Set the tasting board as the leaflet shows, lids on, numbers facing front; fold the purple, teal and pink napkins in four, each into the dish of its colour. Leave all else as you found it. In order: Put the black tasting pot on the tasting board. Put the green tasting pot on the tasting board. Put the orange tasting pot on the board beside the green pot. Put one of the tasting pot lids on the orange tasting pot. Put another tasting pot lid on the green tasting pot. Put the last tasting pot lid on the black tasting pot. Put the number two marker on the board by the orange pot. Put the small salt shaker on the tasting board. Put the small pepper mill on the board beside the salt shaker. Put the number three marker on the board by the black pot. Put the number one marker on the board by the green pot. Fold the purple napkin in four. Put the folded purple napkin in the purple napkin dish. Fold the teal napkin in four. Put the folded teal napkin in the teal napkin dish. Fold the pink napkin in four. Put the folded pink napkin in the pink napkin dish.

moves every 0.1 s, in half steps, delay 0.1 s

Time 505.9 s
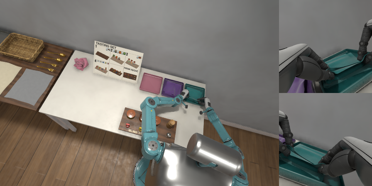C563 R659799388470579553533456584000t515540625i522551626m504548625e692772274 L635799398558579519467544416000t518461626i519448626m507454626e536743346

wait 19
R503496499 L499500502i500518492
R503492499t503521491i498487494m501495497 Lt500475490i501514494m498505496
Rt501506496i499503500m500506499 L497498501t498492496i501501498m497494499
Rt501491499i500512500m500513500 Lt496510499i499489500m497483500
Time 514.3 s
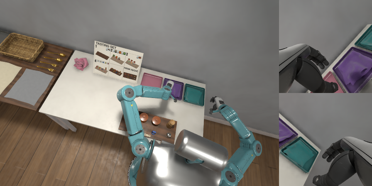C563 R652747355503599514524486596050t515514624i521579625m504580625e694736281 L578762393510597524461526412050t515485624i521421626m504420625e495699344

B495550505
B494554505
B494558505
B494562505
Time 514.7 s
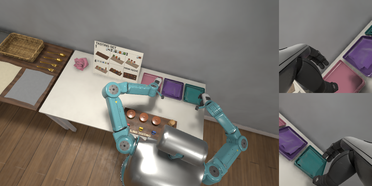C563 R629747361503599514522486596050t515514624i521579625m504580625e672736288 L554762398510597524462526411050t515485624i521421626m504420625e472699347

B494565505
B493567505
B493569506
B493570506
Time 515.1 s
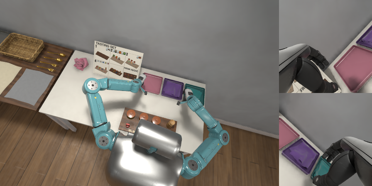C563 R599747368503599514521486597050t515514624i521579625m504580625e643736296 L524762404509597524463526411050t515485624i521421626m504420625e442699352

B493571506
B492572506
L500500500 B492573506
B493572506
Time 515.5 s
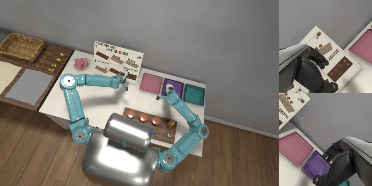C563 R566747376503599514519486597050t515514624i521579625m504580625e611736304 L490762411509597524465526410050t515485624i521421626m504420625e409699357

B493571506
B493570506
B493568506
B493566506
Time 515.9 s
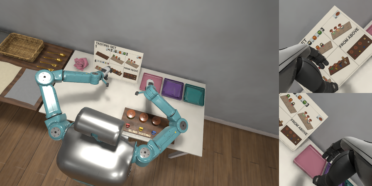C563 R532747382502599514517486597050t515514624i521579625m504580625e579736312 L456762416509597524467526409050t515485624i521421626m504420625e376699361

B494563506
B494560505
B494556505
B495553504
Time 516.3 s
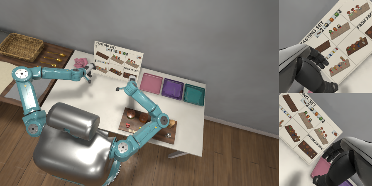C563 R502747388502599514516486598050t515514624i521579625m504580625e550736318 L425762421508597524468526409050t515485624i521421626m504420625e346699364

B495549504
B496544504
B496539503
B497534503
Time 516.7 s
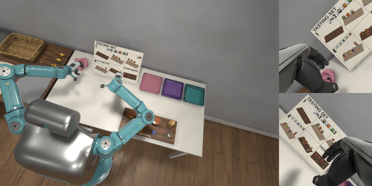C563 R478747392502599514514486598050t515514624i521579625m504580625e527736323 L401762424508597525470526408050t515485624i521421626m504420625e323699366

B497528502
B498523502
B498517502
B499512501
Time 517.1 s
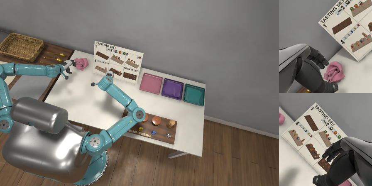C563 R464747394502599514514486598050t515514624i521579625m504580625e514736326 L387762425508597525470526408050t515485624i521421626m504420625e310699367

hold
hold
hold
hold
